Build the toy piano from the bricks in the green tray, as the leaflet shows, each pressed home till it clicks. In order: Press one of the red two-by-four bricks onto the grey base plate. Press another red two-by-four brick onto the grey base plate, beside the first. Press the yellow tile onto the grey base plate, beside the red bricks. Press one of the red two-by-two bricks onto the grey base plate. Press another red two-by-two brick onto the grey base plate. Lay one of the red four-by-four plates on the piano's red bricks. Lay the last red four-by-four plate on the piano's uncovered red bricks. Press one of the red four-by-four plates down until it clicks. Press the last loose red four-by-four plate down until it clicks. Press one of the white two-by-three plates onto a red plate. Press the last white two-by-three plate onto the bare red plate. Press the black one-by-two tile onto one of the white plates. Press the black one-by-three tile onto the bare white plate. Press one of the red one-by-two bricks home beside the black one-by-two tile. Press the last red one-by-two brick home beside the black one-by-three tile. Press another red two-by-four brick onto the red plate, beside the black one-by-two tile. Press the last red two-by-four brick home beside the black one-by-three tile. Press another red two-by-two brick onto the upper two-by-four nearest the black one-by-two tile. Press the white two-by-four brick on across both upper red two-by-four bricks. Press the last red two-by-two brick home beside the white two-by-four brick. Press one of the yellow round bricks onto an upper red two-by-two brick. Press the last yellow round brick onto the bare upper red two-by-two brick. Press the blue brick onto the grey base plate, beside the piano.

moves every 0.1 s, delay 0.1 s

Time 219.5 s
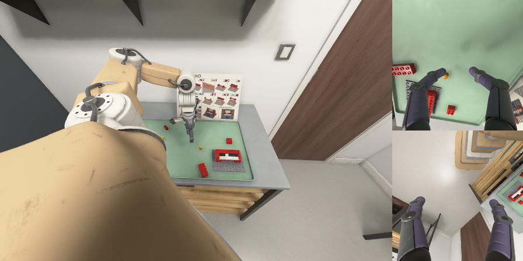C545 R585542223500600500446500584126t500426646i500574647e586475168 L487627370500600500467500594046t500531646i500469647e441534358 E558546

L459506535501489500500
L458506535501489500500
L458506534501489500500
L458507535501489501500
L459508533501489501500
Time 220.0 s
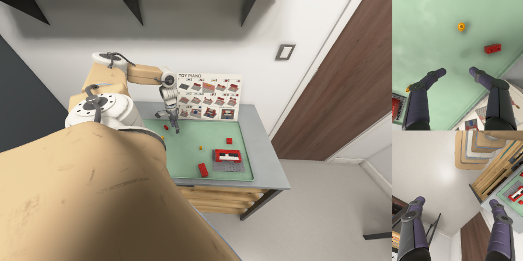C545 R585542223500600500446500584126t500426646i500574647e586475168 L464631389500600499449501586046t500531646i500469647e433536354 E558546

L467507528501489500500
L476505521501490500500
L484504513501492501500
L490504507501495501500
L496501503
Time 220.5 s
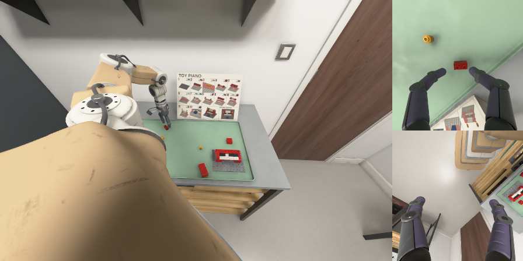C545 R585542223500600500446500584126t500426646i500574647e586475168 L452635400500600499435500576046t500531646i500469647e436537356 E558546

L498499500501499500500
hold
hold
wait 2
L501498498
hold
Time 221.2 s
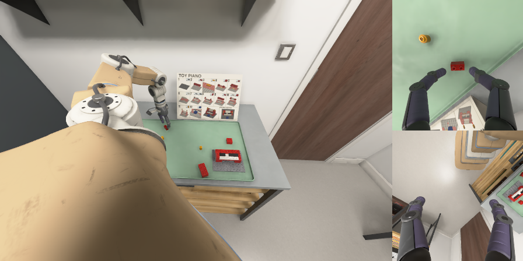C545 R585542223500600500446500584126t500426646i500574647e586475168 L451635400500600500435500576046t500531646i500469647e436537356 E558546

L501498498
hold
hold
hold
L499504498
L498509498
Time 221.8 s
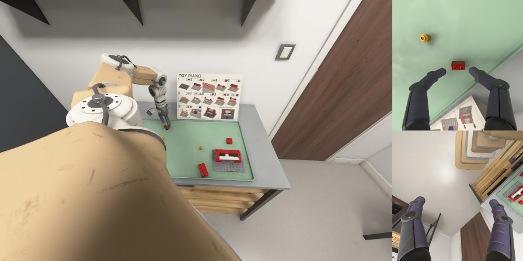C545 R585542223500600500446500584126t500426646i500574647e586475168 L452635400500600500435500576046t500531646i500469647e436537356 E558546

L499511498
L500510498500500500500
L500506498
L499502499
hold
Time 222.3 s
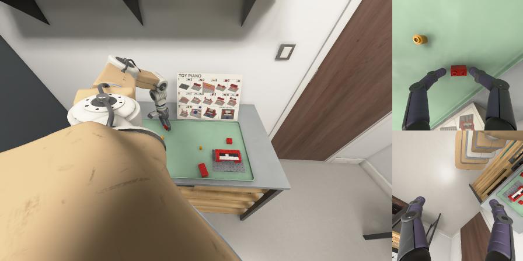C545 R585542223500600500446500584126t500426646i500574647e586475168 L451641400500600500435500576046t500531646i500469647e439539357 E558546

hold
hold
Lt500495500i500505500
hold
Lt500495500i500505500
Lt500495500i500505500
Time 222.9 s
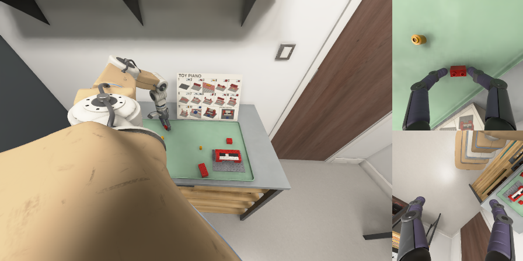C545 R585542223500600500446500584126t500426646i500574647e586475168 L451641400500600500435500576036t500526646i500474647e439539357 E558546

Lt500495500i500505500
Lt500495500i500505500
Lt500495500i500505500
Lt500498499i500503499
Lt500495498i500508498
Lt500494498i500508497
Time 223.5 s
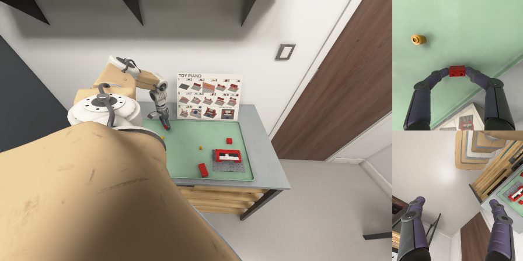C545 R585542223500600500446500584126t500426646i500574647e586475168 L451641400500600500435500576028t500522646i500477647e439539357 E558546

Li500509497
L500497498
L500494498t500494498
L500489499i500508498
L500484499
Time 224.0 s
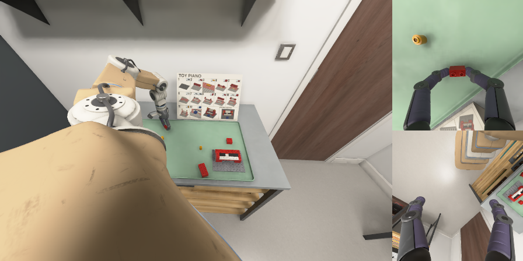C545 R585542223500600500446500584126t500426646i500574647e586475168 L451639400500600500435500576027t500522646i500478646e438538356 E558546

L499480498
L499483498
hold
L501497499
hold
